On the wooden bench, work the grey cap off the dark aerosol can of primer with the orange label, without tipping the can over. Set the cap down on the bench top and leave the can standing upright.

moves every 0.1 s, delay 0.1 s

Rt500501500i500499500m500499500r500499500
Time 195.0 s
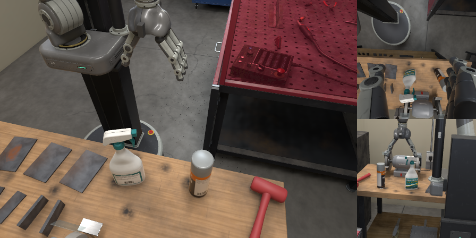C549 R480601393500600500597500475152t500408676i530590678m500590678r470590678e406495447

R506503494498499500500t500509500i500491500m500491500r500491500
R515507484494498501500t500512500i500488500m500488500r500488500
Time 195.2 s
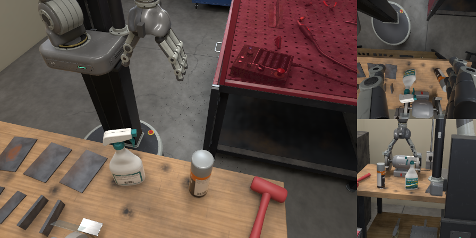C549 R480602392500600500597500475152t500408676i530589678m500589678r470589678e406495447

R524511474491497502500t500511499i500489499m500489499r500489499
R531514467489496502500t500508499i500490499m500490499r500490499
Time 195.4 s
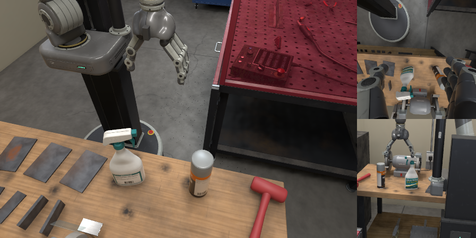C549 R486604386498600492598500478136t500419676i530578678m500578678r470578678e412497443

R534515464487496501500t500507500i500489500m500489500r500489500
R535515462486496501500t500507500i500488500m500488500r500488500
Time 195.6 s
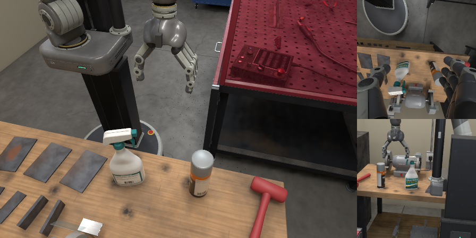C549 R493608378497599484598500481127t500422676i530572678m500572678r470572678e420499439

R536515462486495501500t500507500i500488500m500488500r500488500
R535517462486495501500t500507500i500488500m500488500r500488500
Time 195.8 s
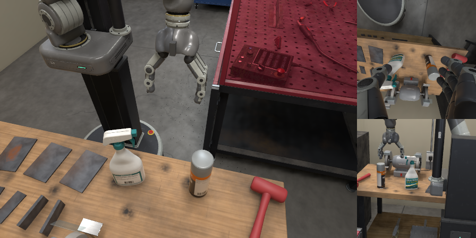C549 R499610371496597476599500483118t500425676i530567678m500567678r470567678e424501437

R533519462486495501500t500508499i500490500m500490500r500490500
R529520463486496501500t500508499i500495500m500495500r500495500
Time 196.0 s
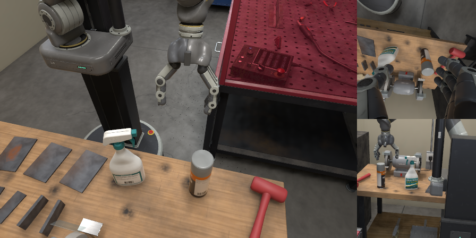C549 R506614363496594467599500487107t500429676i530560678m500560678r470560678e432505433

R523522466487496501500t500509499i500496500m500496500r500496500
R517522472489496501500t500510500i500498500m500498500r500498500
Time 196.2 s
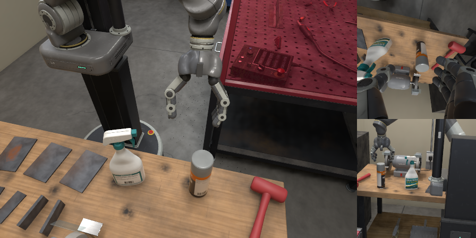C549 R513620353495590456600501490098t500435676i530556678m500556678r470556678e443512430

R510519479492497500500t500502500i500497500m500497500r500497500e520514499
R504514486t500511501i500492500m500492500r500492500
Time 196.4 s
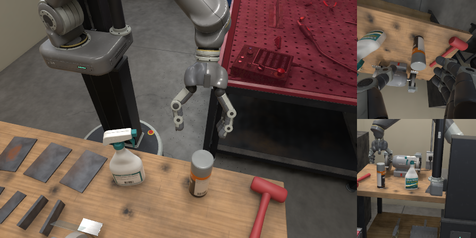C549 R516624349495588452600501492093t500439676i530555678m500555678r470555678e445514429

R500508492t500501500i500499500m500499500r500499500
Rt500511500i500496500m500496500r500496500
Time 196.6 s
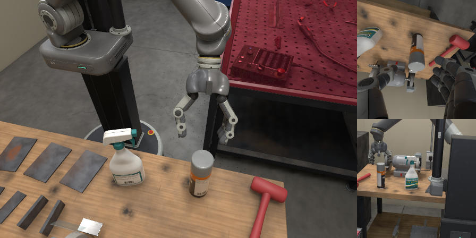C549 R516627346496587450600500492084t500443676i530551678m500551678r470551678e449517428

Rt500500499i500504500m500504500r500504500
hold
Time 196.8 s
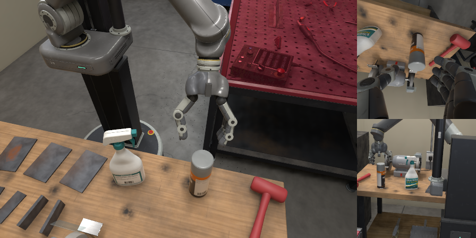C549 R516627346496587450600500493082t500446676i530551678m500551678r470551678e449517428

Rt500497500
R499507496
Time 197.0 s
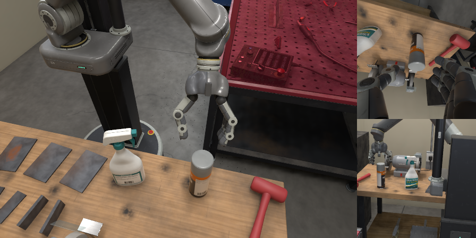C549 R516627346496587450600500493086t500444676i530554678m500554678r470554678e449516428

R499518489
R500527483
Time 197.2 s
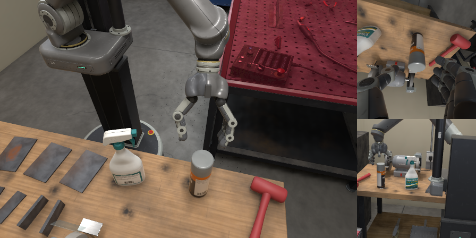C549 R516630344496587450600500493088t500443676i530554678m500554678r470554678e450518427

R500530480
R499528482
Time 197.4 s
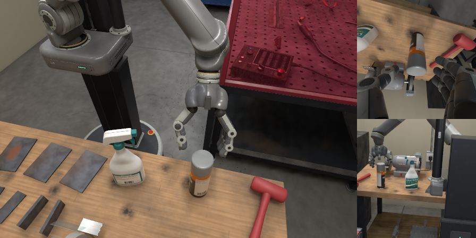C549 R516637339496587450600500492088t500443676i530554678m500554678r470554678e453522423

R498525485
R498519488
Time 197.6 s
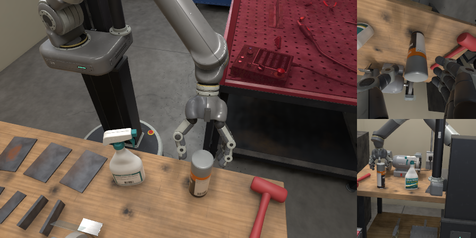C549 R516643336496587450600500492088t500443676i530554678m500554678r470554678e455526420

R499513492
R499507496
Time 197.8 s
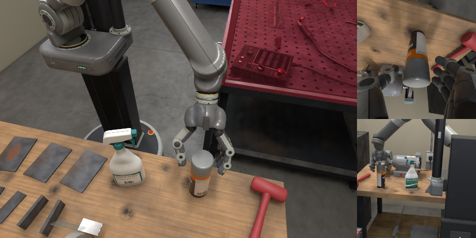C549 R516646334496587450600500492088t500443676i530554678m500554678r470554678e456528419

hold
hold
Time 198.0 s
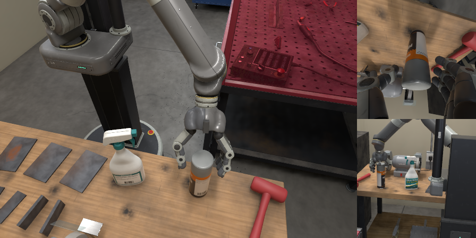C549 R515647333496587450600500493088t500443676i530554678m500554678r470554678e457528419

hold
Rt500505500i500495500m500495500r500495500
Rt500512500i500488500m500488500r500488500
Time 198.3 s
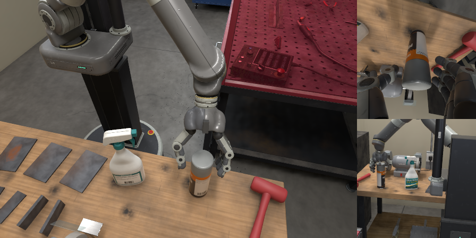C549 R515646333496587450600500493088t500443676i530554678m500554678r470554678e457528419

Rt500512500i500488500m500488500r500488500
Rt500512500i500488500m500488500r500488500
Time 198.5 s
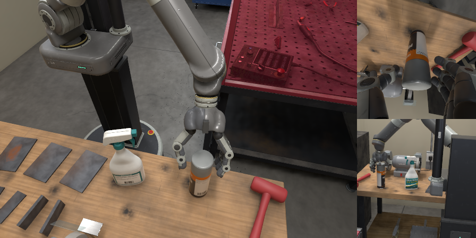C549 R515646333496587450600500493080t500447676i530550678m500550678r470550678e457528419

Rt500512500i500488500m500488500r500488500
Rt500512500i500488500m500501500r500488500
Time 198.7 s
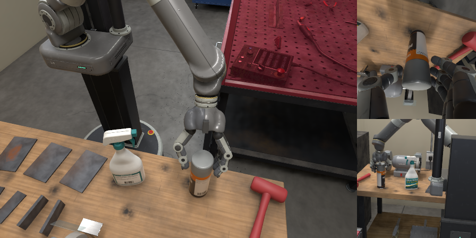C549 R515646333496587450600500493064t500455676i530541678m500542678r470541678e457528419

Rt500499500i500488500m500502500r500488500
Ri500488500r500488500
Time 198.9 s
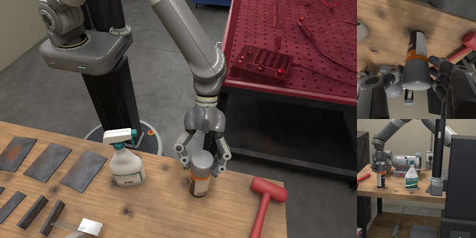C549 R515646333496587450600500493061t500459676i530535678m500543679r470534678e456528419

Rt500507498i500497499m500493499r500499499
Rt500521495i500495498m500489498r500498498
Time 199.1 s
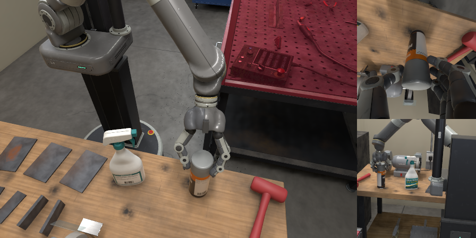C549 R515646333496587450600500493065t500456676i530532679m500544678r470530679e456528419

Rt500533491i500491496m500484497r500494497
Ri500487496r500490497
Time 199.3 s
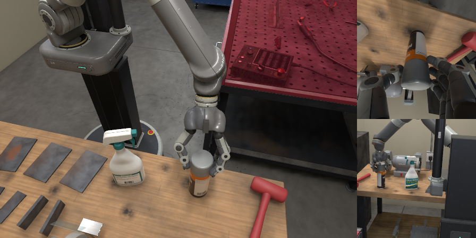C549 R515647333496587450600500493060t500459676i530534678m500542678r470532678e456528419

Ri500485496m500483497r500488497
R500500500498500500500m500482497
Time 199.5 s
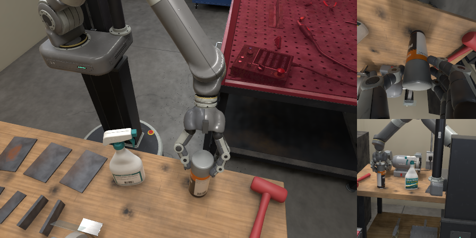C549 R515647333496587450600500493059t500460675i530534678m500542678r470532678e456528418

R500500501496500501500
R500500501495500501500
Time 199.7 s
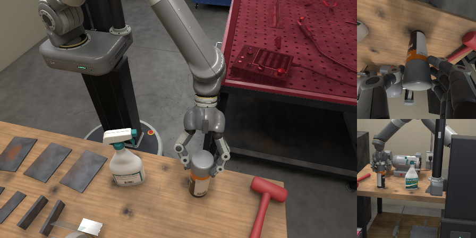C549 R515647333496586449600500493059t500460675i530534678m500542678r470532678e457528419

R500501500495500500500
R500501499495500500500
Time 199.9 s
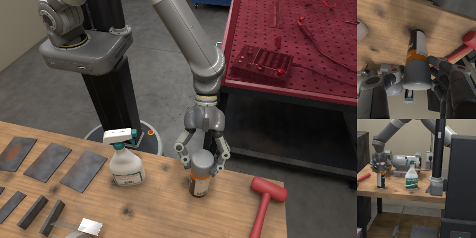C549 R515647334496584446600500493059t500460675i530534678m500542678r470532678e459528422

R500501499494500501500
R501502501494500501500
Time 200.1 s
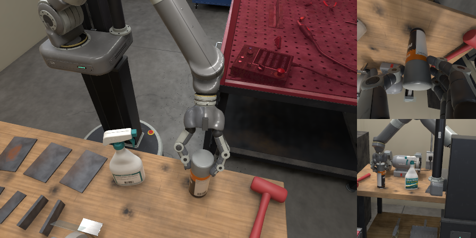C549 R515646333496583444600499493059t500460675i530532677m500542678r470532678e459528423

R500503500495501501500
R500503499495500501500
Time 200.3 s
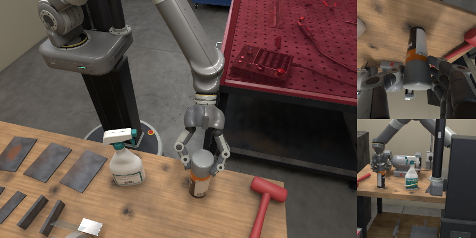C549 R516646334496580440600500493059t500460675i530532677m500542678r470532678e462529426

R500502500495500501500
R500498500i500488498r500487496
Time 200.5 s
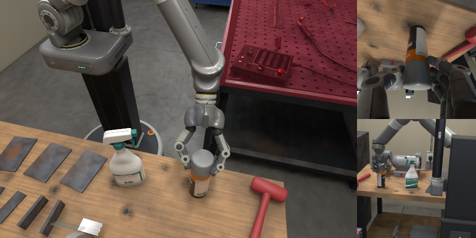C549 R516646334496579438600500493059t500460675i530532677m500542678r470532678e462529427

R500492499
R500483498
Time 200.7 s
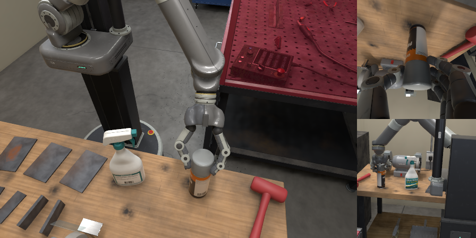C549 R516646334495577437600500493059t500461675i530531677m500543678r470532678e462529429

R500475500
R499467501499500500500
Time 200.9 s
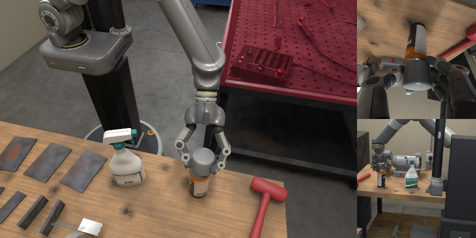C549 R516641333495577436600500492059t500462675i530528677m500543678r470531678e460527429

R498466500i500494498m500479496
R499479500
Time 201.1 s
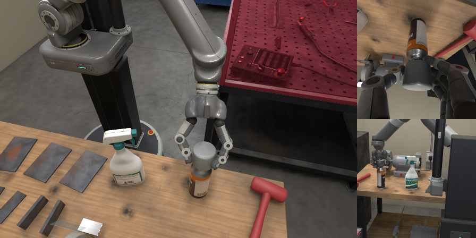C549 R515634333495576436600500493059t500462675i530528677m500543678r470531678e457523431

R500493500
hold
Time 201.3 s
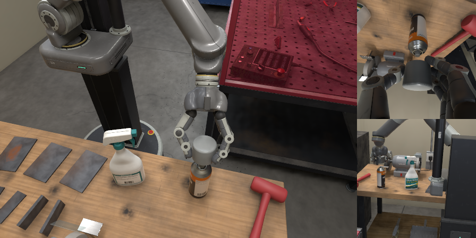C549 R515630333495577436600500493058t500462675i530528677m500543678r470531678e456522431

hold
R493500488502499500500
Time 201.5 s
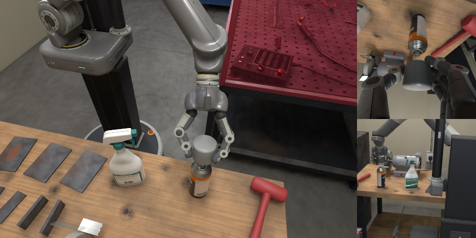C549 R515630333495577436600500492058t500462675i530528677m500543678r470531678e456522431

R486500474505497499500
R480500462507496498500
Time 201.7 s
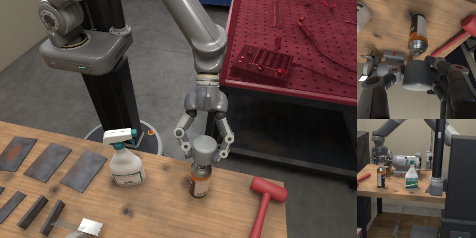C549 R515630332495577437600500493058t500462675i530528677m500543678r470531678e456522429

R478500458508496497500
R478503456509496497500
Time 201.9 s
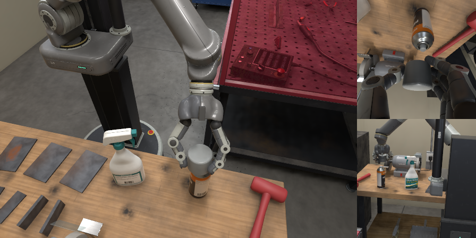C549 R510631324498580440600500496058t500462675i530528677m500543678r470531678e452522422

R478509455510495497500
R480522460510495497500
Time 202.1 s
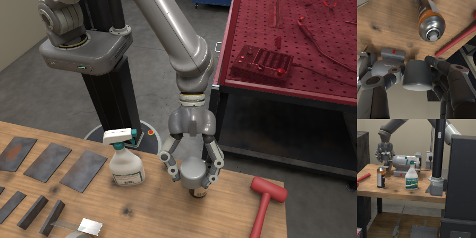C549 R505632312502585447600498499058t500462675i530528677m500543678r470531678e444524408

R483534468509495496500
R490544480509494496500
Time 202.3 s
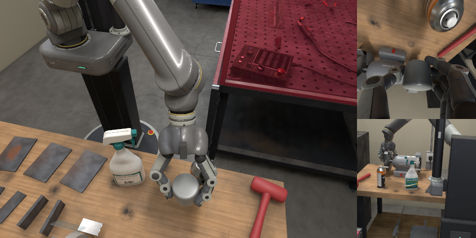C549 R501635306504588452600496502059t500462675i530528677m500543678r470531678e442526403

R494549489509494497500
R497552496508495497500
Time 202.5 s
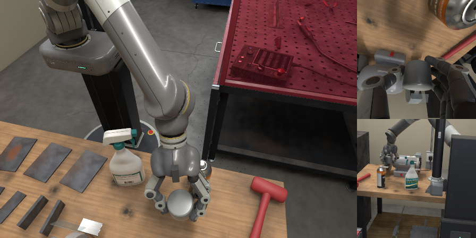C549 R499645301508591459600494506059t500462675i530528677m500543678r470531678e438532394

R500551500507497497500
R501547501504498498500
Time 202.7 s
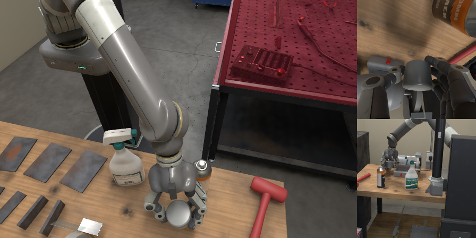C549 R498659300512593466599491509058t500462675i530528677m500543678r470531678e436542385

R501542500
R501534501
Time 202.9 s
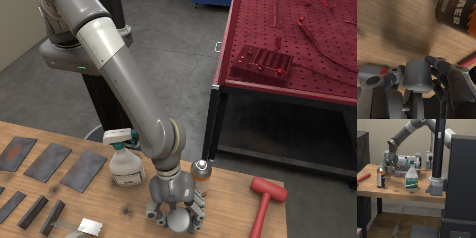C549 R499669300513594469599490510058t500462675i530528677m500543678r470531678e438548382

R500527501
R499519501
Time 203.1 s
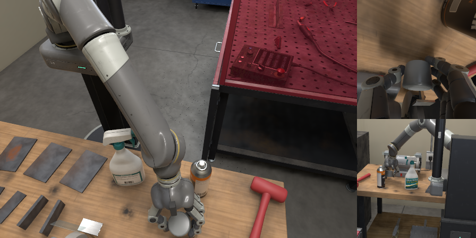C549 R499675300513594469599490510058t500462675i530528677m500543678r470531678e438550381

R499512500
hold
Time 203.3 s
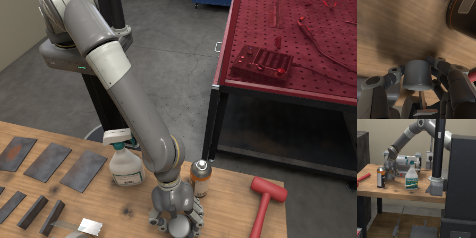C549 R499680300513594469599489510058t500462675i530528677m500543678r470531678e439553380

hold
R500501500t500520495i500496499m500484497r500490497
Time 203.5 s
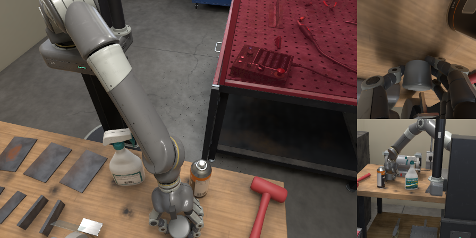C549 R499680300514594469599489510058t500462675i530528677m500543678r470531678e439554380

Rt500507499i500499500m500494500r500497500
Rt500499500i500501500m500501500r500501500
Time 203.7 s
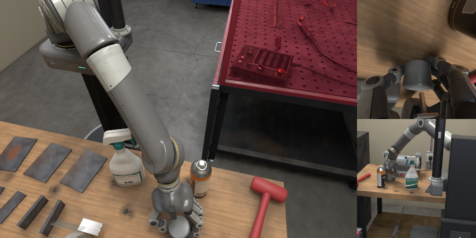C549 R499680300514594469599489510059t500461675i530528677m500544678r470532678e439554380

Rt500498500i500502500m500502500r500502500
Rt500497500i500504500m500503500r500503500
